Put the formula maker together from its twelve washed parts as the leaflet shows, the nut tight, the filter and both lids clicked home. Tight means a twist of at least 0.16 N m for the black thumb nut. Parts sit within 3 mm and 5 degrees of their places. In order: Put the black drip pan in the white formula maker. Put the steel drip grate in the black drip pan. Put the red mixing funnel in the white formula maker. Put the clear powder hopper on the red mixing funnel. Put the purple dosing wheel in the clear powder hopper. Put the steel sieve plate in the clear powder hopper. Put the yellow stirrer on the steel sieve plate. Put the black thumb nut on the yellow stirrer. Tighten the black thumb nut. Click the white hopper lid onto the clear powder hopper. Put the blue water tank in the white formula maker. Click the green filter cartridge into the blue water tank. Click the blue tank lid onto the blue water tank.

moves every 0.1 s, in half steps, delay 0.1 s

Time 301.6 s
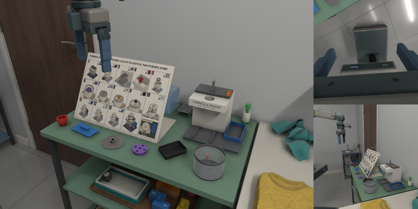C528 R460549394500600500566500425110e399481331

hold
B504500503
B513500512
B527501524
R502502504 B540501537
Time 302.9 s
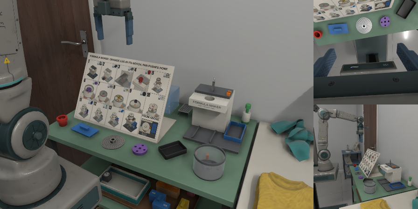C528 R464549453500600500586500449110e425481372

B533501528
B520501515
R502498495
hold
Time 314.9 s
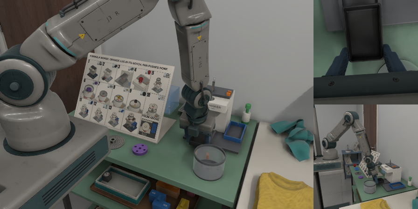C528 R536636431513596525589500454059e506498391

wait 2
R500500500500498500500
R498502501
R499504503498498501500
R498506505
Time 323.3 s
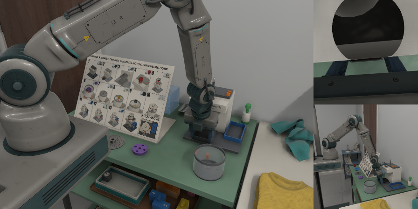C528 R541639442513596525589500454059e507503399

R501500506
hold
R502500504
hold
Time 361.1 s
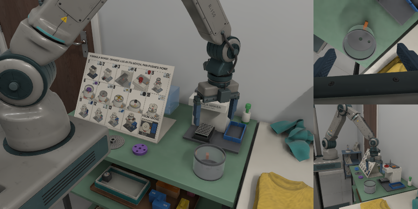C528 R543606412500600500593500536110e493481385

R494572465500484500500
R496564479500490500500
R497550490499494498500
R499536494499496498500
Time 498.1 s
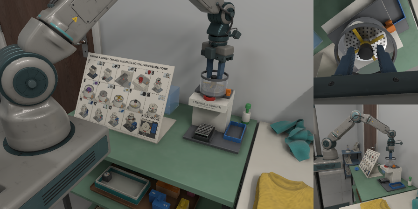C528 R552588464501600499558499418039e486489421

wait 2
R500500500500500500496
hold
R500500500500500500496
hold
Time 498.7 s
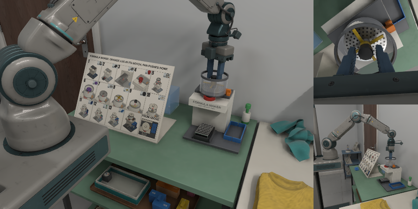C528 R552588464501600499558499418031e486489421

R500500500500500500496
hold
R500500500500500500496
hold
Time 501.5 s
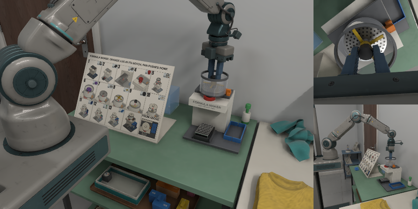C528 R552588464500600499552499415025e486489422

R500500500500584500500
R500500500500584500500
R500500500500584500500
R500500500500584500500
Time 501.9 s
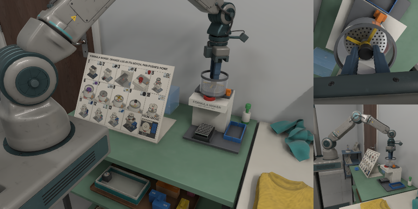C528 R552588464500600499504499400025e484490425

R500500500500584500500
R500500500500584500500
R500500500500584500500
R500500500500584500500
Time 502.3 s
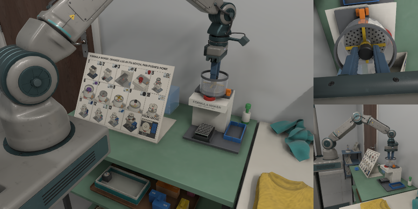C528 R552588464499600500441499420025e481491430

R500500500500584500500
R500500500500584500500
R500500500498584501500
R500500500498584501500
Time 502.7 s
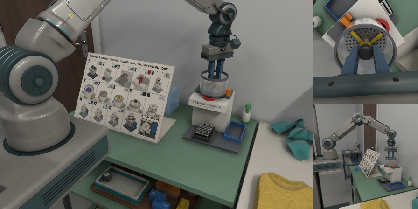C528 R552588464499600500408499460025e479493433

R500500500500584500500
R500500500500584500500
R500500500500584500500
R500500500500584500500
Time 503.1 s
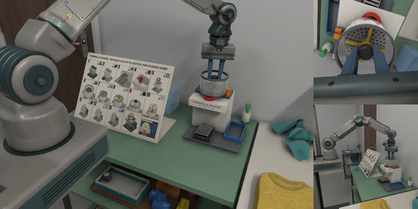C528 R552588464499600500402499519025e477495437

R500500500500584500500
R500500500498584501500
R500500500498570501500
R500500500500538500500
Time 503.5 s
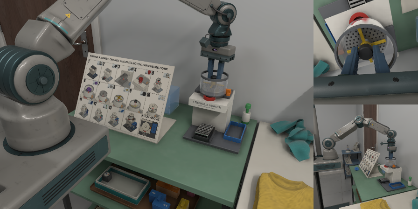C528 R552588464499600500434499575025e474497441

hold
hold
R500500500500500500514
hold
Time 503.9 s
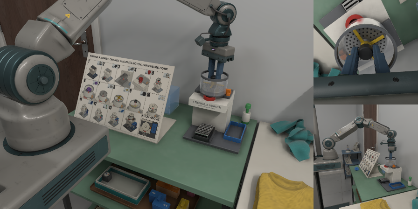C528 R552588464499600501442499582025e474497442

hold
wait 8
R500500500500500500496
hold
hold
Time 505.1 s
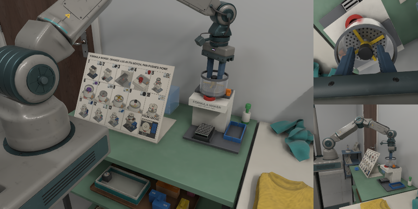C528 R552588464499600501442499582035e474498442

R500500500500500500496
hold
R500500500500500500496
hold
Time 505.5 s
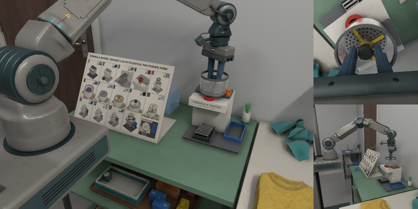C528 R552588464499600501442499582027e474498442

R500498500500500500496
hold
R500498500500500500496
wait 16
R500500500500500500515
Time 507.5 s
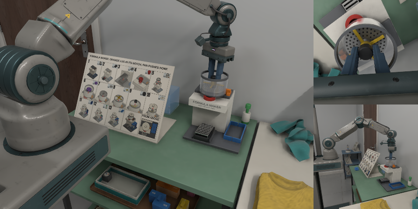C528 R552588464499600501442499582025e474498442

R500500500500500500514
hold
hold
hold
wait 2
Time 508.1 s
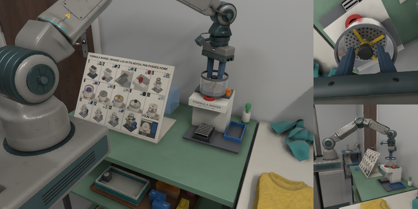C528 R552588464499600501442499582039e474498442

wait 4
R500500500500488500500
R500500500500464500500
R500498500500444500500
R499498498502436499500
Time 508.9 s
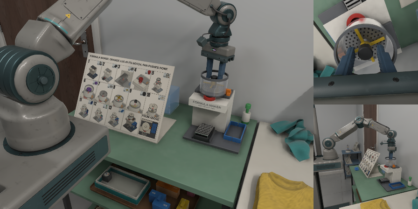C528 R552588464499600500426499567039e475497440

R500500500502434499500
R502500499500434500500
R500500500500434500500
R500500500500436500500
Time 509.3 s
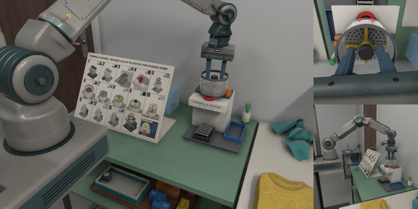C528 R553588464499600500404499526039e476495437

R499500498502436499500
R500500500502434499500
R500500500500434500500
R498498501500436500500
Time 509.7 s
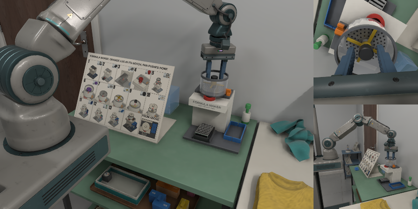C528 R552588464499600501401499486039e478493435

R500500500500436500500
R499500498500436500500
R500500500502434499500
R500498500502434499500
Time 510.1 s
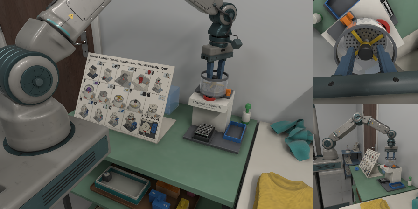C528 R552588464499600500421500438039e480492431

R500498500500436500500
R502500499500436500500
R501502502500434500500
R500500500500434500500
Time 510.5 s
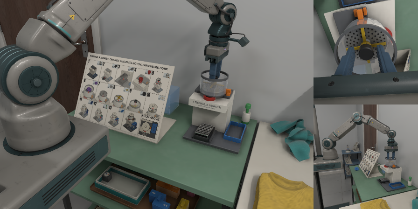C528 R552588464499600500457500410039e482491428

R498500501500436500500
R500500500502436499500
R500500500502436499500
R502498499500434500500
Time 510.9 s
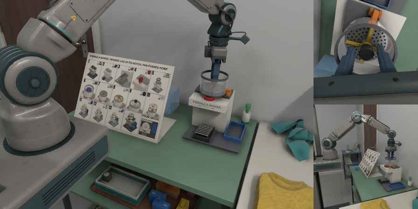C528 R552588464499600501496501400039e484490426

R500498500500434500500
R500500500500436500500
R499500498500436500500
R499500498500446500500
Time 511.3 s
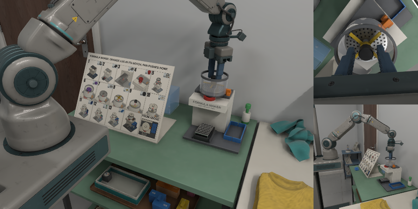C528 R552588464499600500542500409039e486490422

R500500500500470500500
hold
hold
hold
hold
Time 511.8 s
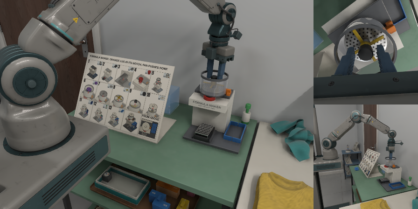C528 R552588464499600500558500419039e487490421

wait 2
R500500500500500500496
hold
R500500500500500500496
R500500500500500500496
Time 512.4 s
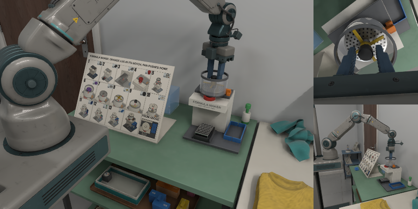C528 R552588464499600500558500419033e487490421

R500500500500500500496
R500498500500500500496
R500498500500500500496
R500500500500500500496
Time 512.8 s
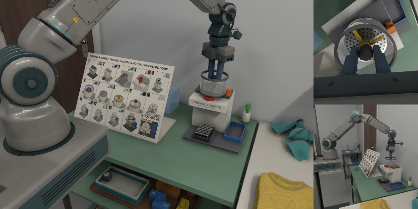C528 R552588464499600500558500419026e487490421

hold
R500500500500500500496
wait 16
R500500500500506500500
R500500500500518500500
R500500500500528500500
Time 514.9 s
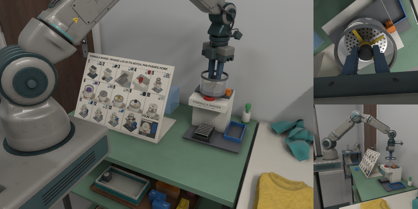C528 R552588464499600500556500417025e487490421

R500500500500534500500
R500500500500534500500
R500500500500532500500
R500500500500532500500
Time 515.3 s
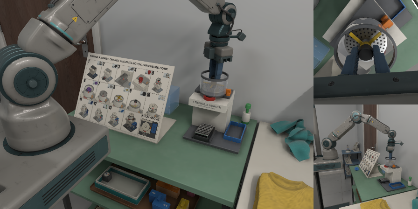C528 R552588464499600500533500405025e486490423

R500500500500532500500
R500500500500534500500
R500500500500532500500
R500500500500532500500
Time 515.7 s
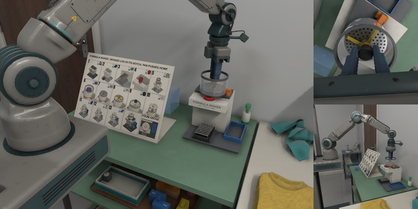C528 R552588464499600500513500401025e485490424

R500500500500532500500
R500500500500532500500
R500500500500532500500
R500500500500534500500
